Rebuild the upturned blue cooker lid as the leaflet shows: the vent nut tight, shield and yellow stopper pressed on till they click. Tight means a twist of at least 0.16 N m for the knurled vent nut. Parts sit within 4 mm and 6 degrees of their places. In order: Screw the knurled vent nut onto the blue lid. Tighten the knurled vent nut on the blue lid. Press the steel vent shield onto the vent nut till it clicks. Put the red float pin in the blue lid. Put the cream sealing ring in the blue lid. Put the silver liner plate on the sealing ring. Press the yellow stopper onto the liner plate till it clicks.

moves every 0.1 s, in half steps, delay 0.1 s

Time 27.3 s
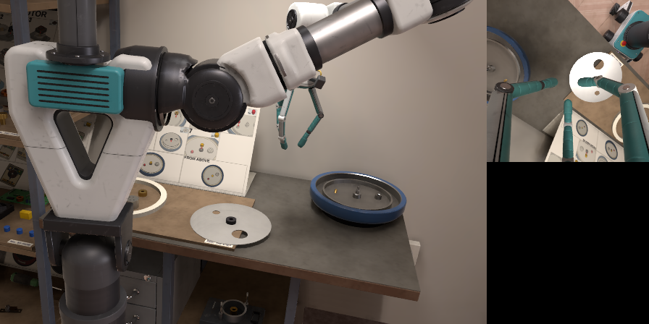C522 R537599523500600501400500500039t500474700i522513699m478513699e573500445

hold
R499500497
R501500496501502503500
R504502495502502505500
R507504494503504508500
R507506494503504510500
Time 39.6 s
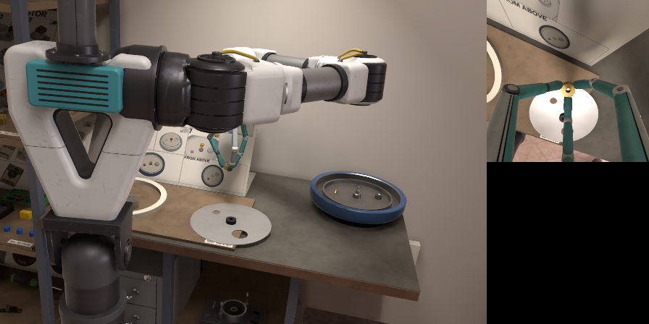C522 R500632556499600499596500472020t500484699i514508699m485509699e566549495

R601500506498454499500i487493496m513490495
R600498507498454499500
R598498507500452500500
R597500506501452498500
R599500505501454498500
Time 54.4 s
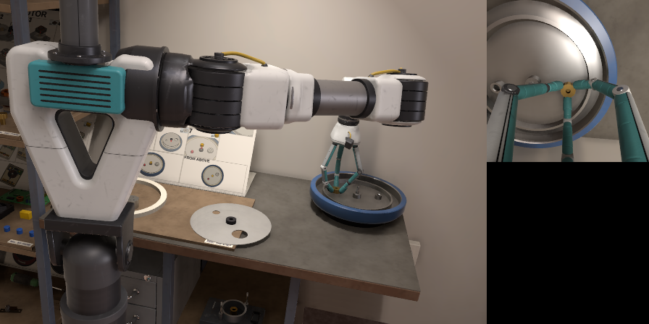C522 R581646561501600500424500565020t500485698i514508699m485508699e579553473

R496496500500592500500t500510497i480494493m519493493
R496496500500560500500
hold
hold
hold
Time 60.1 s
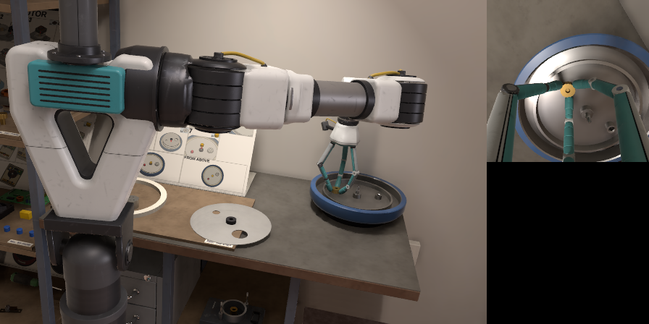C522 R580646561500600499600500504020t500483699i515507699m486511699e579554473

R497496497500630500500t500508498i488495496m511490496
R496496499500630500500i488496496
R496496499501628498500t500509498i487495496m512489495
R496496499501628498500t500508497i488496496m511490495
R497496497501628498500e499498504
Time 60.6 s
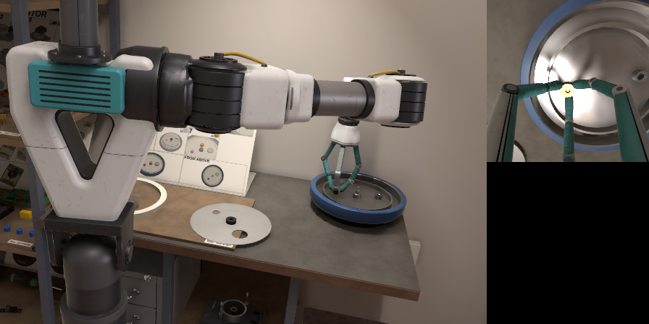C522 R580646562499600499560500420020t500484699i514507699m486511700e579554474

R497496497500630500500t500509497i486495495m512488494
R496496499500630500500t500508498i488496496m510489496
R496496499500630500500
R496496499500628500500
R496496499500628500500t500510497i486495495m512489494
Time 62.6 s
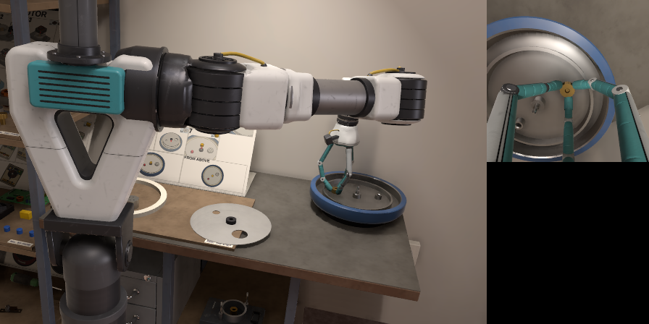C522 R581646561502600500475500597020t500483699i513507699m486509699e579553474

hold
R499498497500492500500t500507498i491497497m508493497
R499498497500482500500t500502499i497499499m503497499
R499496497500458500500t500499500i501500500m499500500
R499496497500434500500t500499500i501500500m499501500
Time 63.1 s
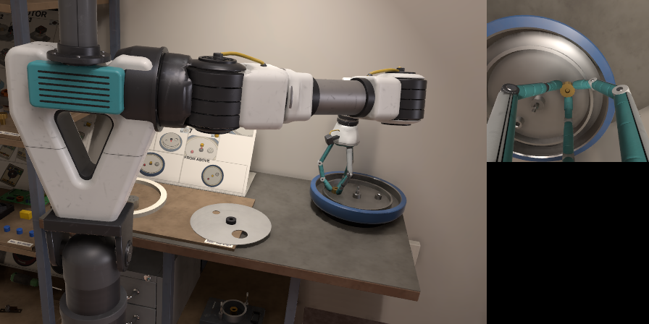C522 R581646561501600500469500595021t500482699i514508699m485510700e579553474

R499496497500408500500t500498500i502500500m499501500
R497498497500388500500t500498500i502500500m498502500
R496498499500378500500t500497500i502501500m497502500e497502507
R496496499500374500500t500499500
R496496499500372500500t500499500i502502500
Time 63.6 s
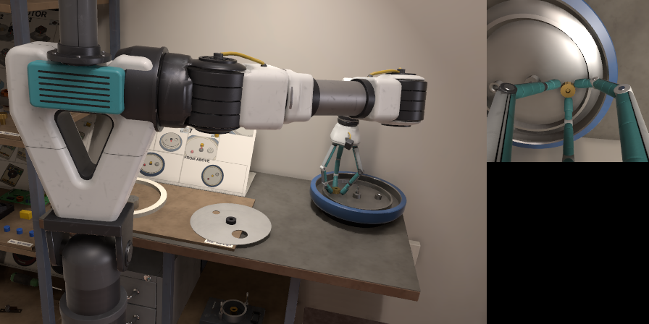C522 R581646562501600501413500549028t500479699i517509699m482512700e579553473

R497496497500372500500m499500500
R497498497500372500500t500499500m499499500
R498496499500372500500
R496496499500372500500e497498507
R497496497500372500500
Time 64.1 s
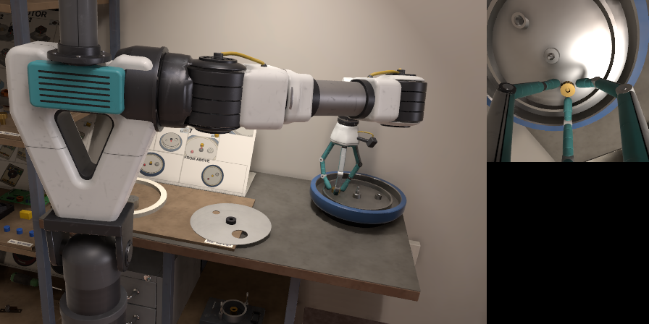C522 R581646562500600501410500456031t500478699i519511699m481511700e579553474

R497496497500374500500
R499496497500374500500
R499498497500372500500
R499496497502372501500
R497496497502372501500
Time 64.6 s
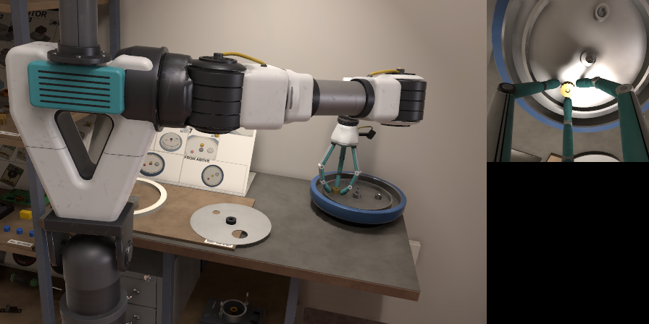C522 R580646562499600500484500401031t500478699i519511699m481511700e578553474

R497496497500372500500
R497498497500372500500e497498507
R498496499500372500500
R498496499502374501500
R497496497502374501500
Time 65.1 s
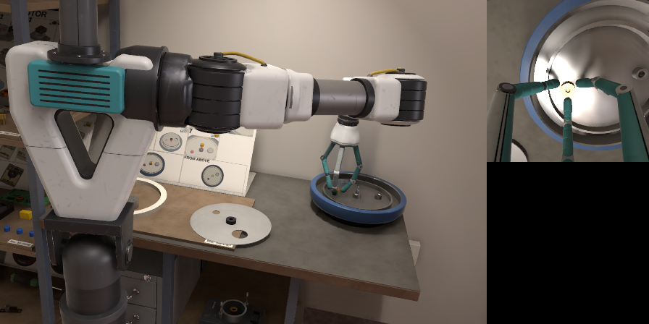C522 R580646561499600499565500424031t500478699i519511699m481511700e579553474

R497496497500372500500
R497496497500372500500
R498498499500372500500
R498498499500374500500
R498496499500372500500
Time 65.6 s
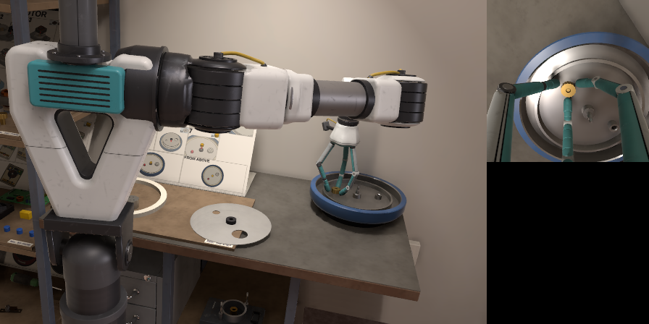C522 R580646561500600499600500509031t500478699i519511699m481511700e579554473

R497496497500374500500e498498506
R497496497500388500500
R499496497500408500500
R499496497500442500500
R499498497500470500500
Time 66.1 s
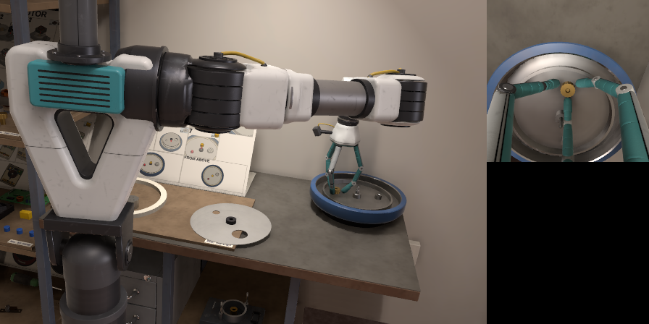C522 R581646561501600499552501585031t500478699i519511699m481511700e579553474

hold
hold
hold
R496496499500504500500t500502500i498499500m503498499
R496496499500506500500t500504500i496498500m505497499
R496496499500510500500m505497500
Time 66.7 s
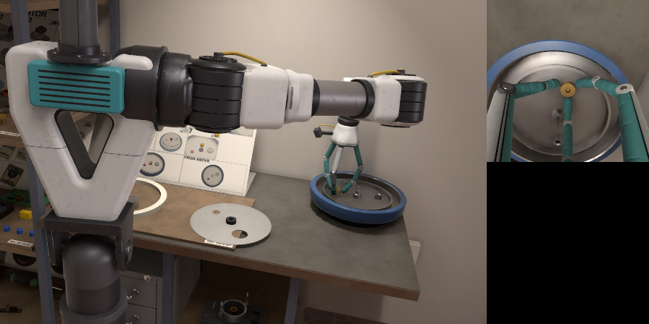C522 R581646561501600499545501589031t500478699i519511699m481511700e579553474

R497496497501516498500t500504500i496498500m504498500
R497496497501534498500t500504500i496498500m499501500
R497496497500554500500t500504500i500499500
R497496497500582500500t500503499i494496498m507495498
R499498497500606500500t500507497i487494495m513492496
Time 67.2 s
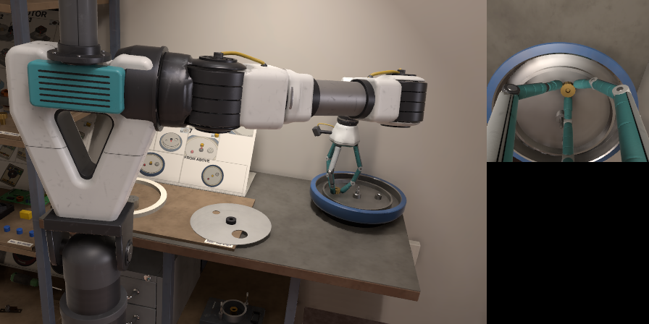C522 R581646561501600499562500579023t500483700i516509700m483510700e579553473

R498498499501622498500t500504498i489497496m509494497
R498498499500628500500t500506498i488497496m509494497
R497496497500628500500t500508498i487496496m510493497e499500504
R497496497502628501500t500509497i487496496m512493496
R497496497501628498500
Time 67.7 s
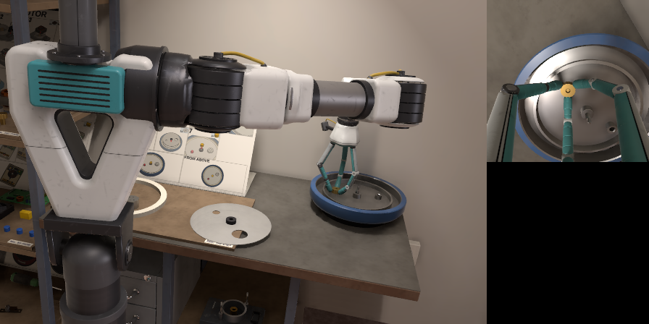C522 R580646561500600498600501504021t500483699i515508699m485509699e578554474

R497496497501630498500i486495496
R499496497500630500500t500508498
R499496497500630500500e497498507
R499496497500630500500
R497496497501628498500
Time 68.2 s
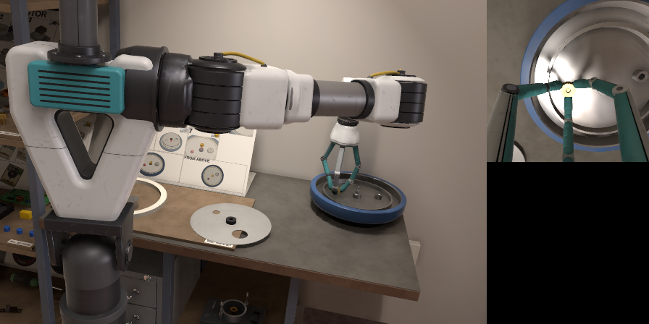C522 R580646562499600499567500426021t500484699i515508699m486509699e579554473

R497498497501628498500
R497496497500628500500
R497496497500630500500
R497496497500630500500
R497496497500630500500e498498506
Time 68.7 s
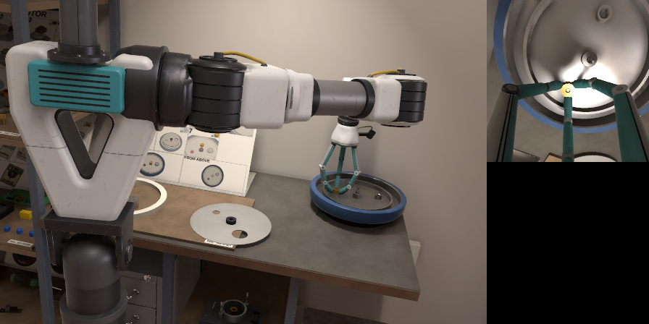C522 R581646562499600500468500405021t500483699i515507699m486509699e579553474

R497496497500628500500i486497495m511492496
R496496499500628500500
R496498499501628498500
R496498499501630498500
R496496499500630500500
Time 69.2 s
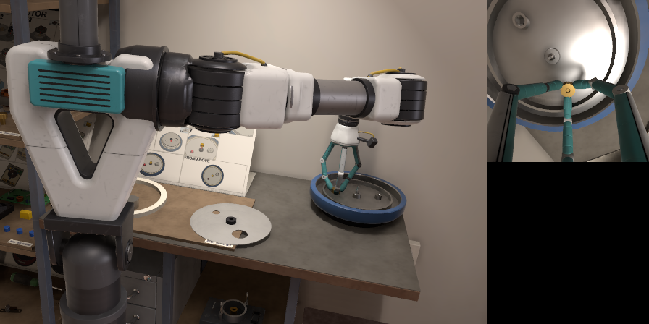C522 R581646562500600501404500473021t500483699i514508699m485508699e579553474

R496496499500630500500
R496498499500628500500i487495496m512494496e497498507
R496498499500628500500
R496496499500626500500
R496496499500614500500t500510497i486494495m514493495
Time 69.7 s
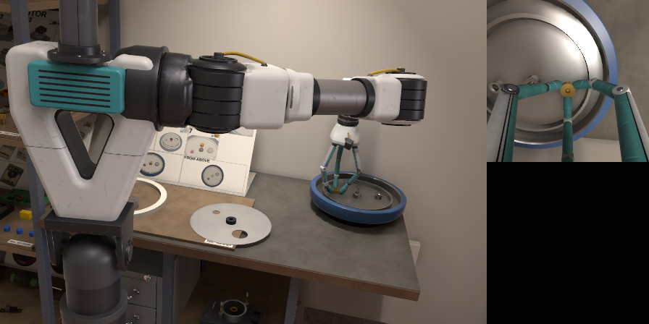C522 R581647561501600500418501557020t500483699i514508699m485508699e578553474

R496496499500594500500t500511496i484493494m516491494
R496496499500560500500t500508497i488495496m512493496
hold
hold
hold
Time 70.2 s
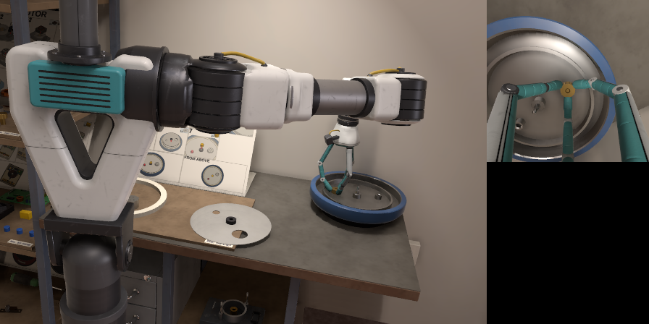C522 R581647561501600499475501597020t500483699i514507699m485509699e578553474

hold
R499496497500492500500t500504499i494498498m506496498
R499496497500482500500t500501500i500500501m501500500
R499496497500458500500t500499500i501500500m499501500
R497498497500434500500t500498500i501501500m499501500
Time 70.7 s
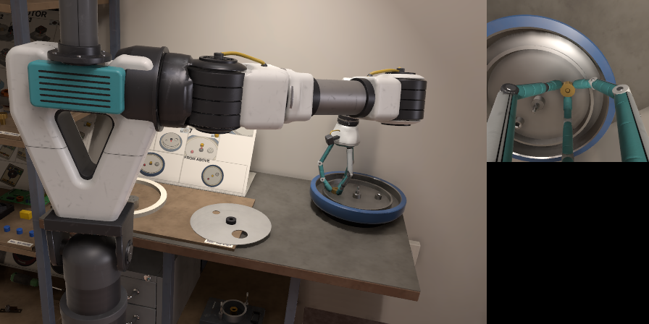C522 R581646561501600500469501595023t500482699i516508700m485508700e578553474

R497498497500404500500t500498500i502501499m498501500
R497498497500384500500t500498500m498501500e498500506
R499496497502372501500t500499500
R498496499502368501500i502501500m498502500
R499496497500366500500t500499500
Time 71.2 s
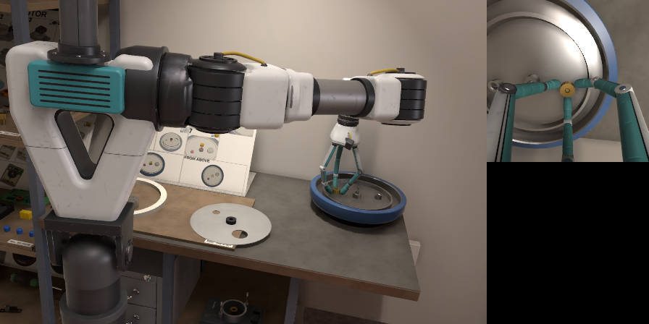C522 R581647562500600501411500546028t500479699i518509699m482510700e578553474

R497498497501366498500i501501501m499501500
R496496499501366498500
R497496497500366500500t500499501
R499496497500366500500i500501500e498500506
R499498497500366500500
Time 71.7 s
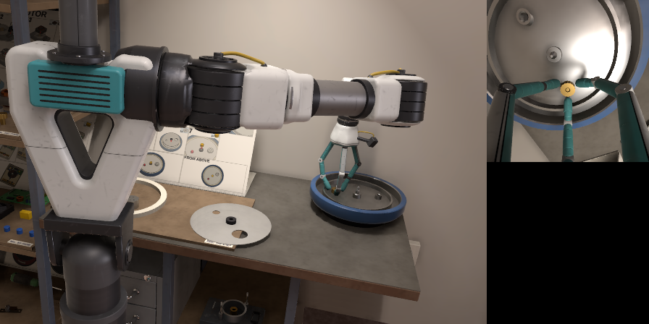C522 R581646562500600501413500450031t500478700i519511700m481511700e579553473

R498496499500366500500
R496496499500366500500
R497496497500366500500
R497496497500366500500
R497496497500366500500
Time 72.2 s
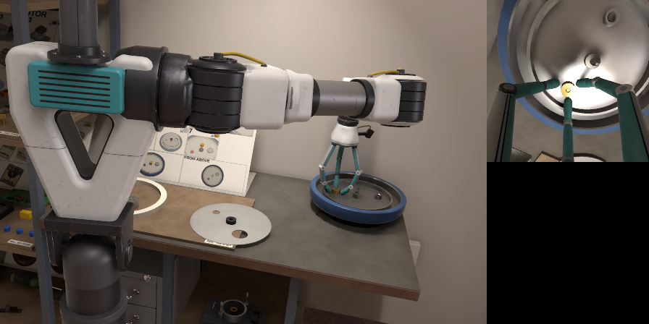C522 R580646562499600500496500400032t500478700i519511700m481511700e578553474

R497498497500366500500e498500506
R498498499500366500500
R498496499502366501500
R499496497502366501500
R499496497500366500500
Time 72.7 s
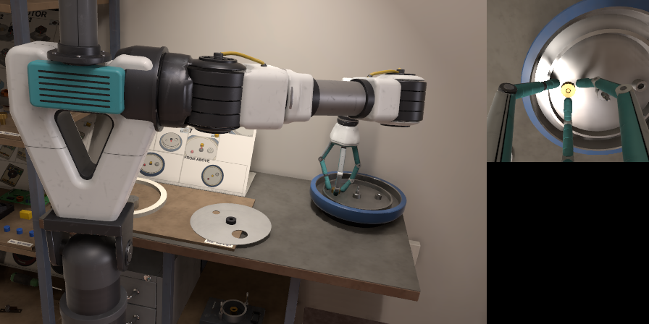C522 R580646562499600499583500444032t500478700i519511700m481511700e578553474

R497496497500366500500
R496496499500368500500
R497496497500382500500e499498504
R499498497500404500500
R499496497500440500500
